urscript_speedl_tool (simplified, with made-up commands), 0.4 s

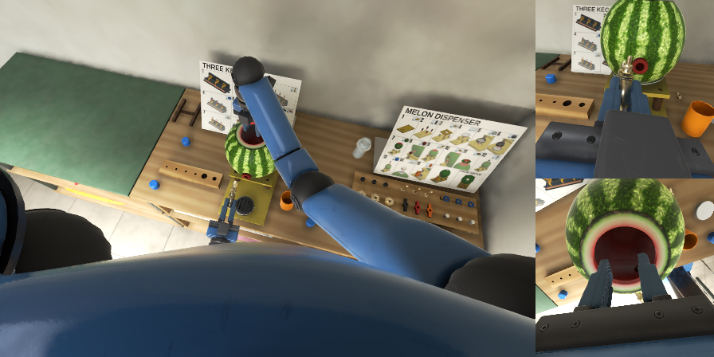R -47 648 463, 0 100 1, 89 0 -46, 36. L -125 771 251, 16 3 99, 97 16 -17, 15. Base. Camera 962, 0 91 40, 100 0 0

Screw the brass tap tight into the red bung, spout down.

right: speedl(in_tool([0.000, 0.000, 0.000, 0.00, 0.00, 0.00]), a=5)
right: rq_move(158)
left: speedl(in_tool([0.004, 0.042, -0.003, -0.23, 0.10, -0.34]), a=5)
left: rq_move(230)
set_base([0.000, 0.000, 0.000])
